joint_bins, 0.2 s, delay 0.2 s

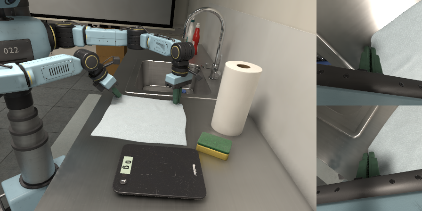R joints 83 -16 -86 77 -101 58 4, 338 299 927, 1 60 -80, 100 -2 0, 2. L joints 91 56 -88 66 89 -92 9, 524 467 924, 1 0 -100, -1 -100 0, 2. Torso joints 213. Camera 1020 -154 1332, -61 63 -48, 69 72 8

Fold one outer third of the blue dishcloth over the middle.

137 128 129 134 118 137 165 6 132 125 132 126 128 125 157 0 128
